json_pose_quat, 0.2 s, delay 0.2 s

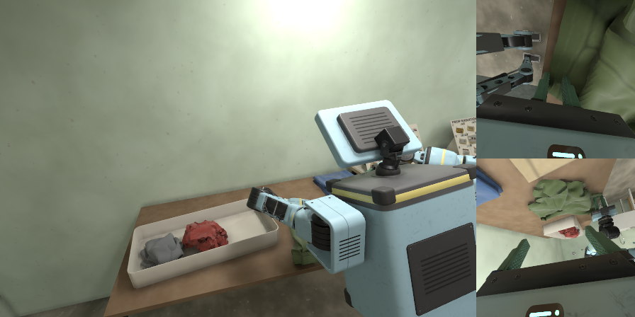R 398 -276 248, 22 75 -62, -96 28 0, 110. L 246 90 17, 1 0 -100, 99 -10 1, 24. Base. Camera -428 635 906, 89 -23 -40, -29 -95 -9
{"right": {"position": [0.398, -0.276, 0.248], "rotation": [0.349, -0.542, 0.719, 0.261], "gripper": 0.110}, "left": {"position": [0.246, 0.090, 0.017], "rotation": [0.005, 0.743, 0.669, 0.003], "gripper": 0.024}, "base": [0.000, 0.000, 0.000]}

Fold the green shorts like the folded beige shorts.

{"left": {"position": [0.244, 0.091, 0.013], "rotation": [0.001, 0.743, 0.669, 0.002], "gripper": 0.018}}
